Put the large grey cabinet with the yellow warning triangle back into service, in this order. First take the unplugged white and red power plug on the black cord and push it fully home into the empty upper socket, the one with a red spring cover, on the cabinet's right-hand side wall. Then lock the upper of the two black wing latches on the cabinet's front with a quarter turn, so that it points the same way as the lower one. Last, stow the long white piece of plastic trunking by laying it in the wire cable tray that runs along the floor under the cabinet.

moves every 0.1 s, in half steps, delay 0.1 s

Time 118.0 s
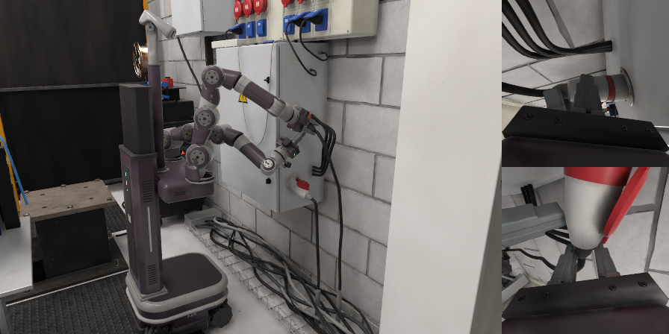C516 R565575640574548547541412525032e449516613 L554581651571443542432462563000e453581655

L482518508
L482514506
L482508506
hold
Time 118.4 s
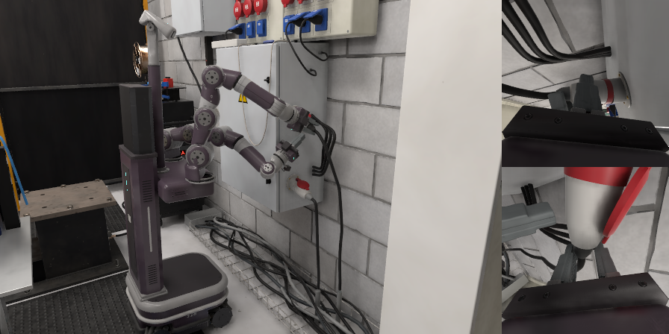C516 R565575640574548546541412525032e449516613 L554584652571444542432462563000e453583655

hold
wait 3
L482494506
hold
hold
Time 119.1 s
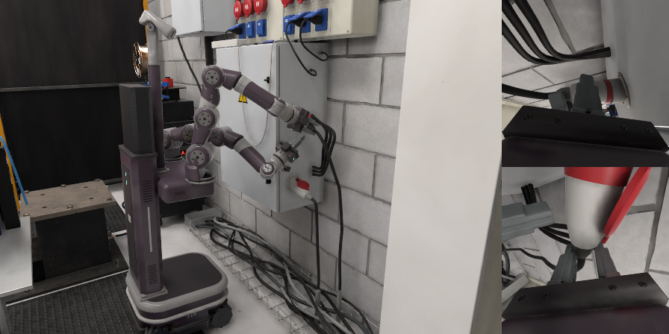C516 R565575640574548546541412525032e449516613 L554584652571444542432462563000e453582655

hold
hold
hold
hold
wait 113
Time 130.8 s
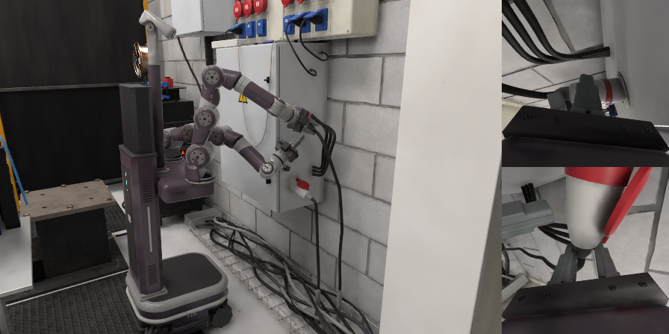C516 R565575640574548546541412526032e449516613 L554584652571444542432462563000e453582655

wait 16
L486494504
L492486502
L496478500
L494474500
L490472502
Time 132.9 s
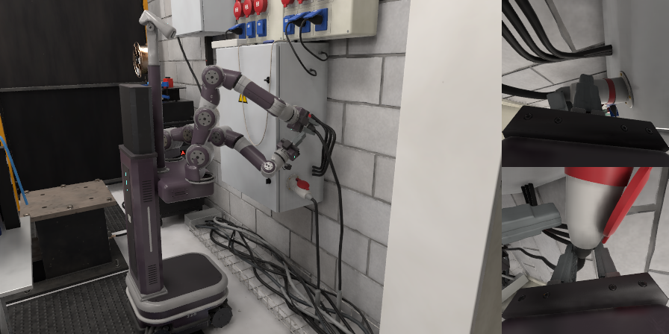C516 R565575640574548546541412526032e449516613 L556581651571444543432462563000e453583655

R482466498500496490500 L488476504
R482464498498496488500 L488478506
R482462498498496488500 L488474506
R480464498498496488500 L488470508
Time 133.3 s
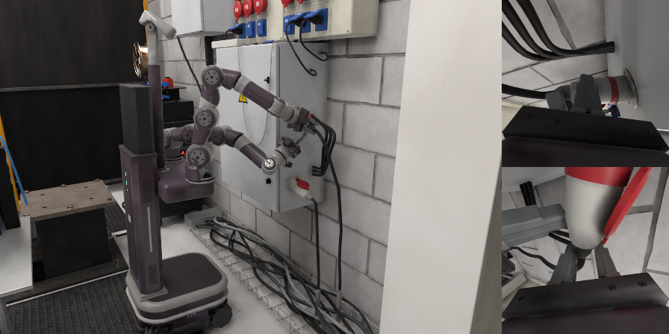C516 R565575640575548545539412527032e449516613 L556579651571444543432461563000e453582655

R480464498
hold
hold
R478468498
hold
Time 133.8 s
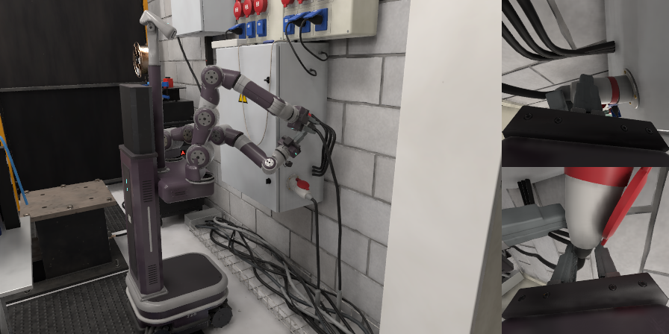C516 R565574640576547545538412528032e448516613 L556579651572445543433461563000e453581655

R478466498500496492500 L486470508
R478462498498496490500 L488468508
R476460498498496488500 L488466508
R476460498 L488466508
R474462498500496490500
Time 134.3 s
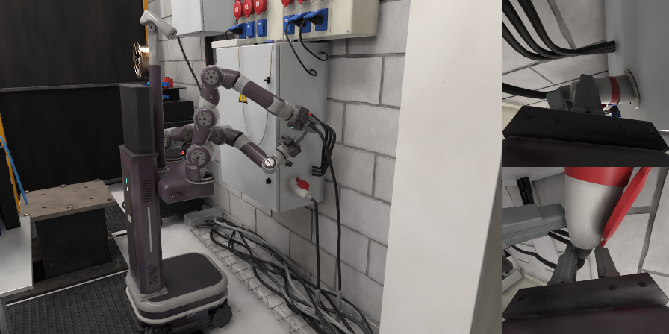C516 R565573640577547544537412530032e447516613 L557578651571445543432462563000e453581655

hold
hold
R472462498500496490500 L486466506
R470458496498496490500 L486464506
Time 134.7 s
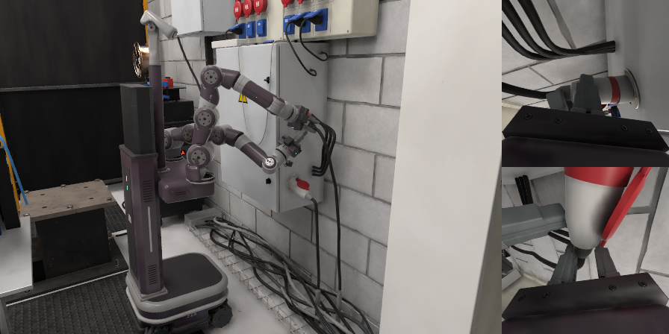C516 R566573640577547543537412530032e447516613 L557578651571445543432462563000e453581654

R470456496496496488500 L486462506
R468456496496494488500 L486462506
L486462506
R478480496500500498500 L474490504500500498500
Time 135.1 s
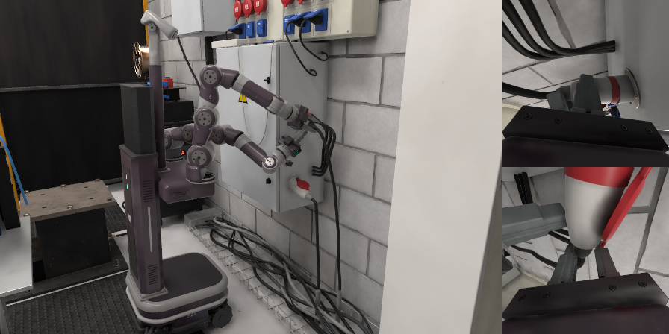C516 R565573640577547542536412532032e445516613 L557578651571445544432462563000e452580654

hold
R480472496
hold
hold
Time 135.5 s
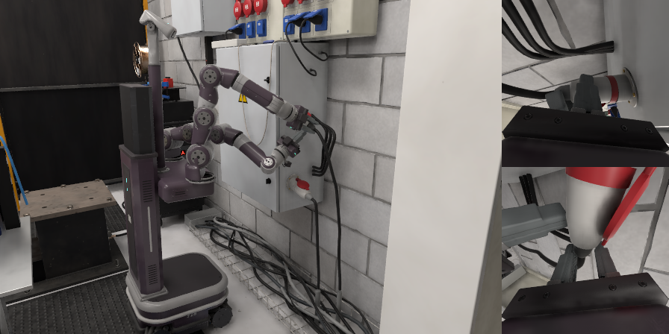C516 R565574639577550541540414531032e446516614 L555579651572446544433462563000e452580654

R484466496498496488500 L484480504
R484464496496496486500 L484478504
R484462496494496486500 L484474504
R484462498494496486500 L484472504
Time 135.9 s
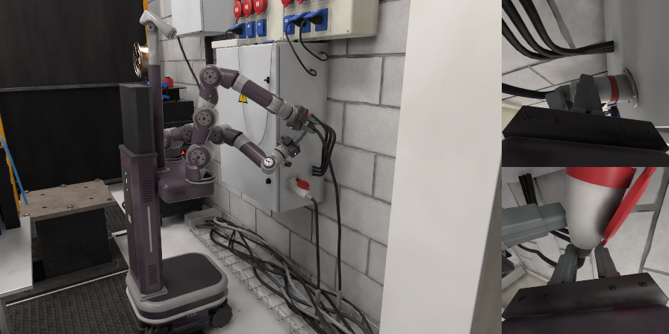C516 R565574640577550541539414531032e446516614 L556579651572446544432462563000e452580654

R482462498 L484472506
hold
hold
R482462496496496486500 L484468504
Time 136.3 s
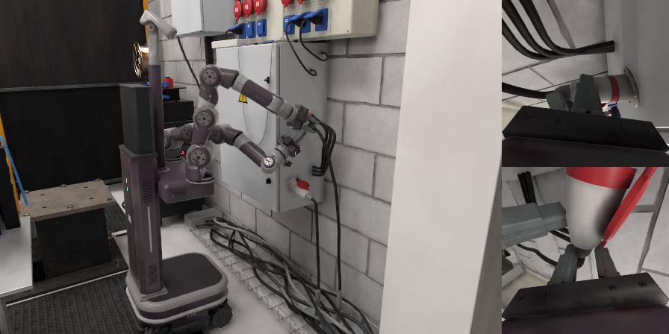C516 R565574640577550540539414532032e446516614 L556578651572446544433461563000e452580654

R480460496 L486466504
R480460496494498484500 L486462504
R480460498 L486460504
hold
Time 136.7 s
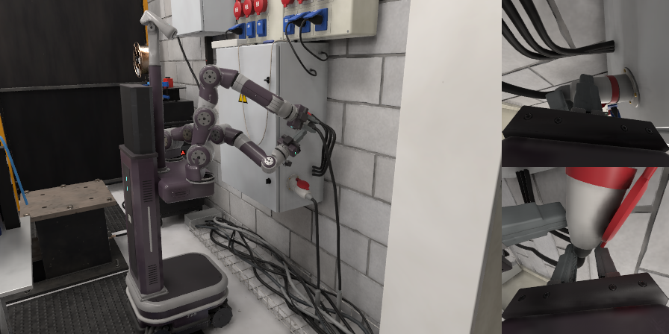C516 R565573640578549539537413534032e445516614 L556578650572447545432462563000e452580654

hold
hold
R476460500494498486500 L482458506
R476458502 L480456506
R474458504494496486500 L480456508
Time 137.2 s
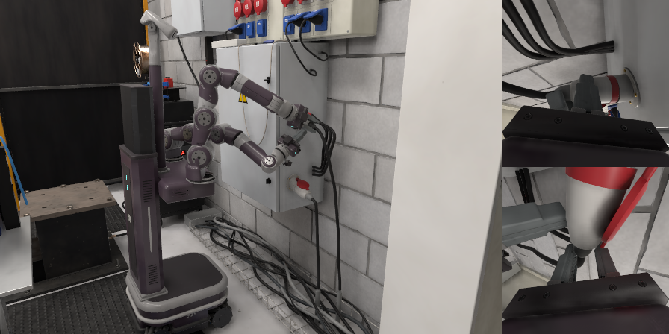C516 R565573640578549539537414535032e444516614 L556578650572447545433461563000e452578654

R478480496500500498500 L476492506500500498514
L476492506500500498505
hold
R484470498
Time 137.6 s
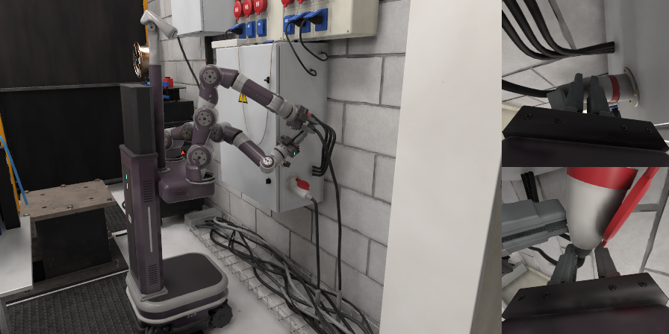C516 R565574639577551538541415533032e446516614 L554578651573448545433462563000e451577654

hold
R482470498 L488488506
hold
R482470496 L486496508
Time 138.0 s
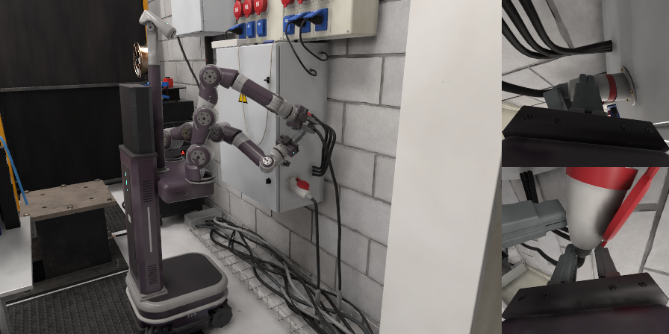C516 R565574639577551538541415532032e446516614 L554578651572448545433461563000e451578654

R484470494 L484504508
R486470492496498488500 L484512510
R488470490496498486500 L484520510
R490470488 L482522508
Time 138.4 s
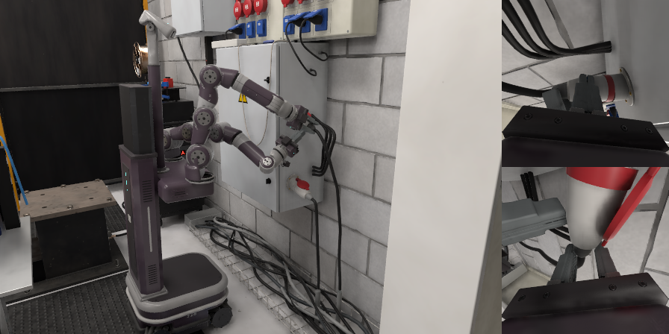C516 R565575639577551539541414532032e447516614 L554580652572447545433462563000e452579654

R490468486 L482520508
R490468486 L484512506
hold
hold
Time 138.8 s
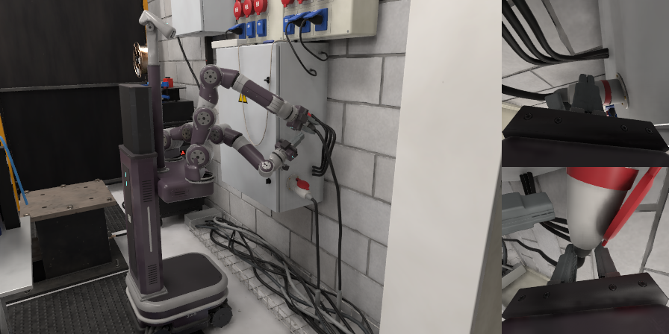C516 R565575640576551540540414532032e447516614 L553584653572447545433462563000e452581654

hold
R490470482
R492472480
R492474482
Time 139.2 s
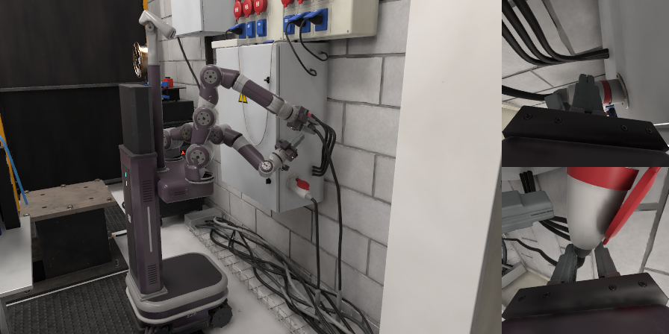C516 R565575639577551540540414532032e448516613 L553584652572447545433462563000e452581654

R492474482496500488500
L486498502
hold
hold
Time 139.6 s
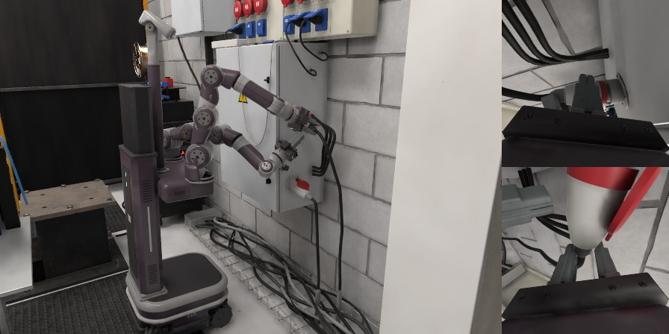C516 R566575638577550540540414532032e448516613 L553584652572447545433462563000e452581654

hold
R490470490502500484500
R490470488506500478500
R490468488510500476500
R490468488510500476500
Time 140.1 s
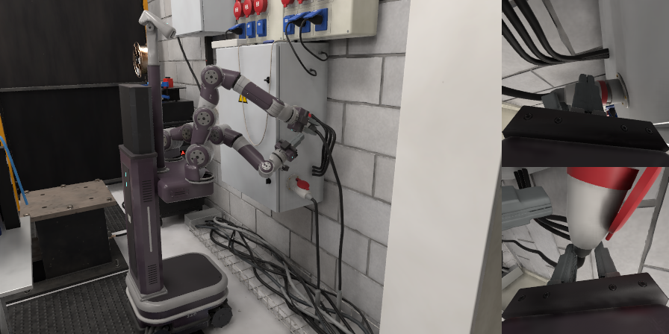C516 R566575638580544541536411527032e449516613 L553584652572447545433462563000e452581654

R490466488512498476500
R488466486512498476500
R488466486508500480500
hold
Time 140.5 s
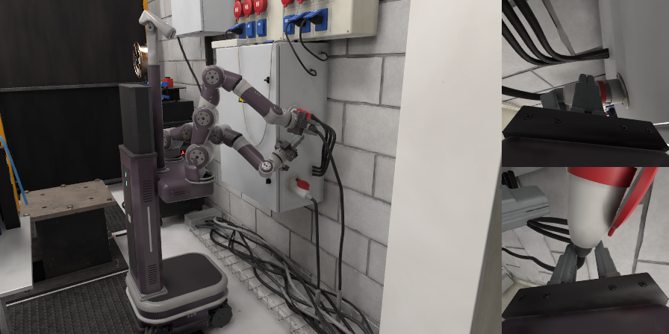C516 R566575637583533544527406519032e450517612 L553584652572447545433462563000e452581654

hold
hold
hold
hold
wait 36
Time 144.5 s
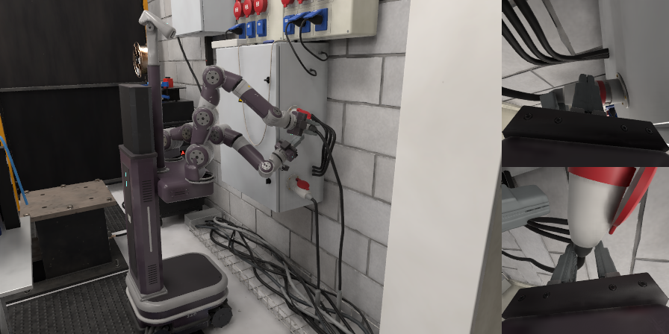C516 R566575637584533544527406519032e450517612 L553584652572447545433462563000e452581654

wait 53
L500488496
L508478490
L502476492
R490464492 L490476498500500500500
R488462494498500488500 L484476502
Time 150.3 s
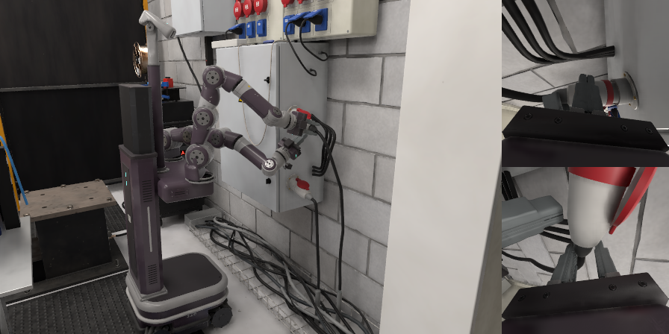C516 R566575637584533544527406519032e450517612 L557580650572447545432462563000e453585653

R488460496496500486500 L484478506
R486460498 L482472510
R484462500498500488500 L482466510
R482462500 L482466510
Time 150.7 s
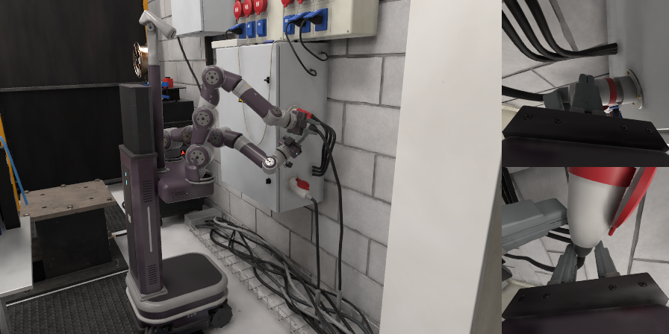C516 R566574637584532543525406522032e449517613 L557579650573448545433461563000e452583653

hold
hold
R474458510498498490500 L480464514
R466452520498498488500 L478462518
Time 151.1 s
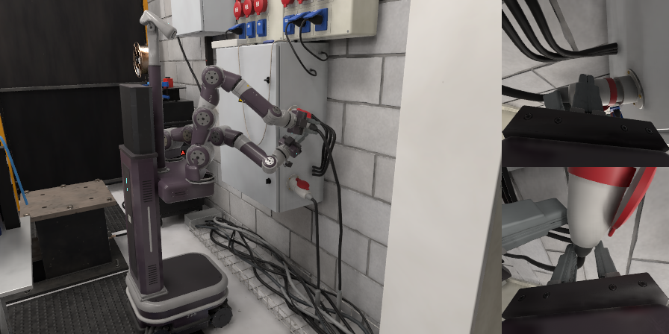C516 R566574637585532542525406522032e448516613 L557579650573449545433460563000e452581653

R458446530496496488500 L476460522
R478480506500500498500 L474492510500500498500
R480484508 L476494512
L478490514
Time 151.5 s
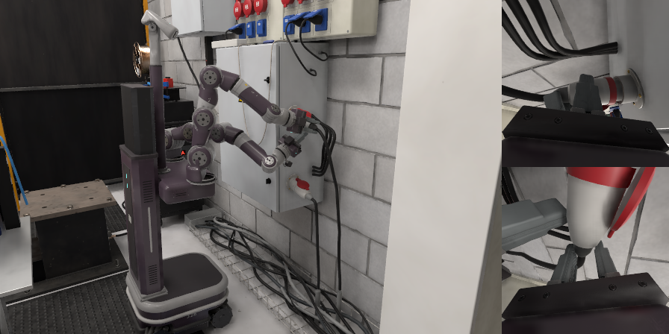C516 R566574637585535540529407521032e447516613 L556579649573449545434461564000e452579654

R482470510496494490500
R482472508 L488490506
hold
R480470508
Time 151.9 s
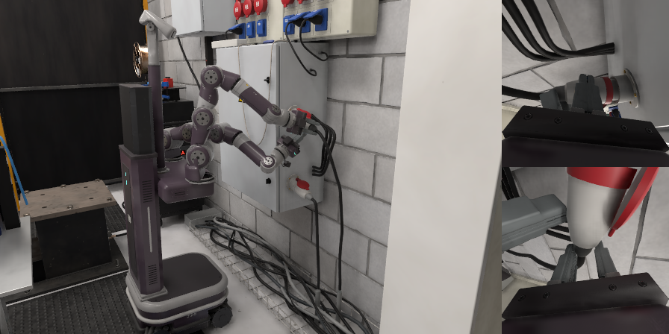C516 R566575637585535540529407521032e448516613 L556579650573449545433460563000e452580654

R480468510492492492500 L484490508
R478468512490490496500 L484494508
R480470506490492498500 L484498510
R486472496492494498500 L488502504500500500500
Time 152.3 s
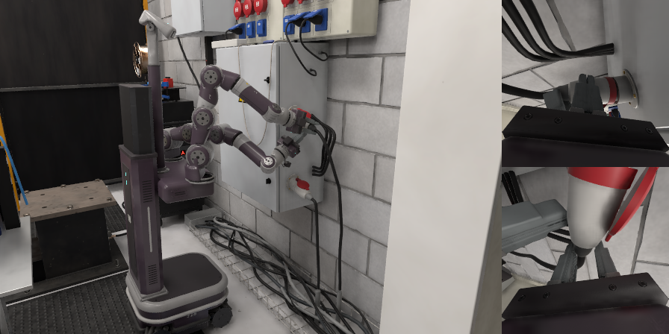C516 R565574639582539541532408524032e447516613 L555579651573448545433461563000e452581654

R486470496490492498500 L490506502
R486468494490494496500 L486506504
R486468496 L482502508
R486468496494496490500 L482498508
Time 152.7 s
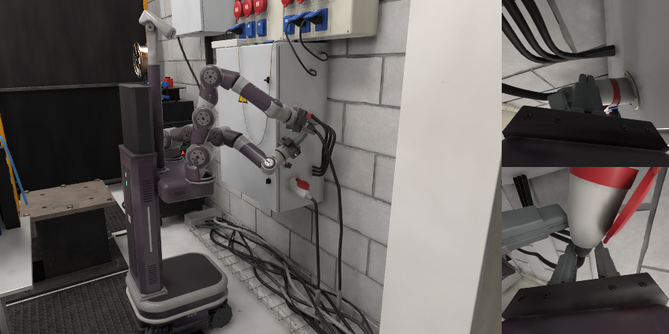C516 R565575639578545542536411528032e447516613 L556581651573448545433461563000e452582654

hold
hold
R486466496498500484500 L484494506
R486464496498502480500 L484488504
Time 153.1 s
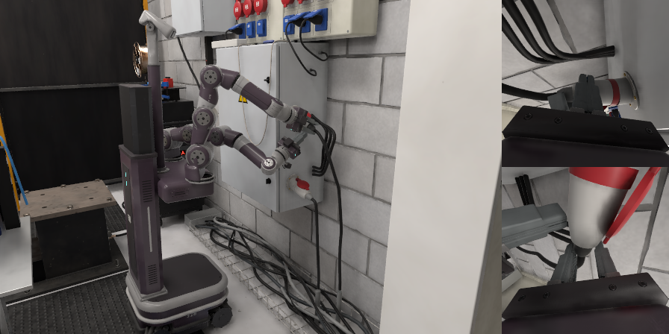C516 R565575639578546542536411528032e447516613 L556581651573448545433461563000e452583654

R486460496498502476500 L484486504
R486458496498502476500 L484486504
R486458496498502476500 L484484506
R486458496498502476500 L484482506
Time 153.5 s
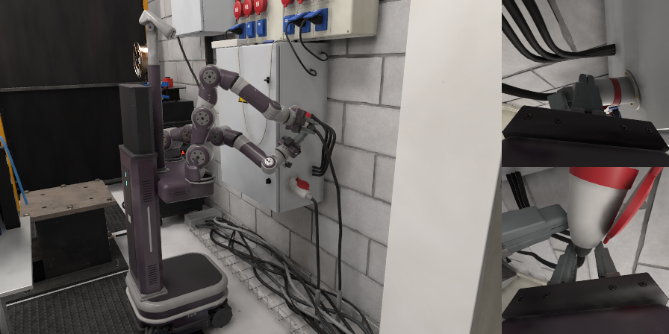C516 R565574639583539540531408526032e446516614 L557580650573449545433461563000e452582654

L482482504
R484460496496500482500
hold
R486460498
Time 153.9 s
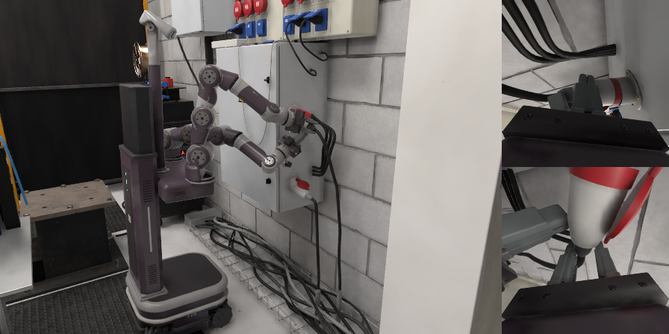C516 R564574639585536539528407524032e446516614 L557579650573449546433460563000e452582654

hold
R486460498494498484500 L482480506
R486458498494498482500 L482476504
R486458498494498480500 L482474504
